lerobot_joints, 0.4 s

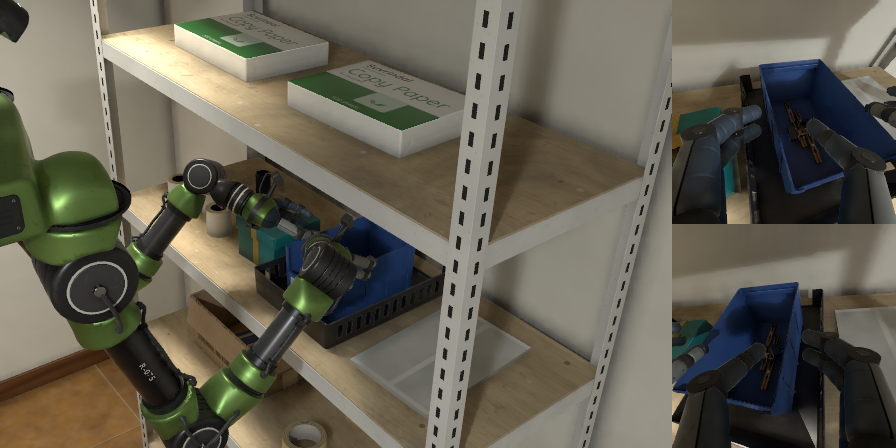R joints 7 15 123 62 -87 78, 640 -141 1103, 83 27 -49, 23 -96 -14, 40, tips 0 -29 145, 12 28 147, -12 28 147. L joints -12 17 121 45 -84 77, 640 10 1105, 84 -27 -48, -32 -95 -3, 50, tips 0 34 145, 12 -33 147, -12 -33 146. Torso joints 589. Camera -239 -1150 1933, 55 67 -49, 78 -62 3
{"right_j1.pos": 7.1, "right_j2.pos": 14.8, "right_j3.pos": 122.7, "right_j4.pos": 61.7, "right_j5.pos": -87.5, "right_j6.pos": 77.8, "right_grip.pos": 31, "right_thumb_x.pos": 0.0, "right_thumb_y.pos": -29.1, "right_thumb_z.pos": 145.3, "right_index_x.pos": 11.5, "right_index_y.pos": 27.6, "right_index_z.pos": 146.7, "right_middle_x.pos": -11.5, "right_middle_y.pos": 27.6, "right_middle_z.pos": 146.7, "left_j1.pos": -12.1, "left_j2.pos": 17.0, "left_j3.pos": 121.5, "left_j4.pos": 45.2, "left_j5.pos": -83.5, "left_j6.pos": 77.3, "left_grip.pos": 39, "left_thumb_x.pos": 0.0, "left_thumb_y.pos": 34.1, "left_thumb_z.pos": 145.4, "left_index_x.pos": 11.5, "left_index_y.pos": -32.8, "left_index_z.pos": 146.6, "left_middle_x.pos": -11.5, "left_middle_y.pos": -32.8, "left_middle_z.pos": 146.5, "t1.pos": 589.3}

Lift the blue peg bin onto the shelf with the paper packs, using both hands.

{"right_j1.pos": 7.2, "right_j2.pos": 14.8, "right_j3.pos": 122.7, "right_j4.pos": 61.7, "right_j5.pos": -87.5, "right_j6.pos": 77.7, "right_grip.pos": 31, "right_thumb_x.pos": 0.0, "right_thumb_y.pos": -29.2, "right_thumb_z.pos": 145.3, "right_index_x.pos": 11.5, "right_index_y.pos": 27.5, "right_index_z.pos": 146.7, "right_middle_x.pos": -11.5, "right_middle_y.pos": 27.5, "right_middle_z.pos": 146.7, "left_j1.pos": -10.5, "left_j2.pos": 16.0, "left_j3.pos": 121.4, "left_j4.pos": 48.6, "left_j5.pos": -78.7, "left_j6.pos": 84.7, "left_grip.pos": 40, "left_thumb_x.pos": 0.0, "left_thumb_y.pos": 33.5, "left_thumb_z.pos": 145.4, "left_index_x.pos": 11.5, "left_index_y.pos": -32.4, "left_index_z.pos": 146.7, "left_middle_x.pos": -11.5, "left_middle_y.pos": -33.8, "left_middle_z.pos": 146.4, "t1.pos": 589.3}
